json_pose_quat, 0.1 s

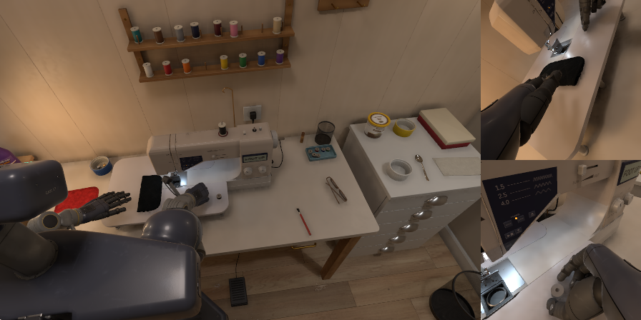R 446 -190 834, 49 29 -82, 49 -87 -1, 17, tips 15 25 124, 15 69 125, 7 44 74, -10 40 66, -22 39 59. L 363 124 842, 15 -7 -99, -70 70 -15, 29, tips 56 -104 74, 27 -144 97, 4 -153 101, -18 -145 98, -40 -123 85. Base. Camera -173 -343 1749, 64 -5 -77, -12 -99 -4
{"right": {"position": [0.446, -0.190, 0.834], "rotation": [0.084, -0.922, -0.242, -0.290], "gripper": 0.017, "thumb": [0.015, 0.025, 0.124], "index": [0.015, 0.069, 0.125], "middle": [0.007, 0.044, 0.074], "ring": [-0.010, 0.040, 0.066], "little": [-0.022, 0.039, 0.059]}, "left": {"position": [0.363, 0.124, 0.842], "rotation": [0.054, -0.385, 0.919, -0.062], "gripper": 0.029, "thumb": [0.056, -0.104, 0.074], "index": [0.027, -0.144, 0.097], "middle": [0.004, -0.153, 0.101], "ring": [-0.018, -0.145, 0.098], "little": [-0.040, -0.123, 0.085]}, "base": [0.000, 0.000, 0.000]}

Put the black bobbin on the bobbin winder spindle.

{"right": {"position": [0.446, -0.189, 0.833], "rotation": [0.085, -0.923, -0.241, -0.288], "gripper": 0.011, "thumb": [0.015, 0.029, 0.124], "index": [0.015, 0.065, 0.125], "middle": [0.007, 0.043, 0.075], "little": [-0.021, 0.039, 0.059]}, "left": {"position": [0.364, 0.124, 0.842], "index": [0.027, -0.143, 0.098], "little": [-0.040, -0.122, 0.085]}, "base": [0.000, 0.000, -0.001]}
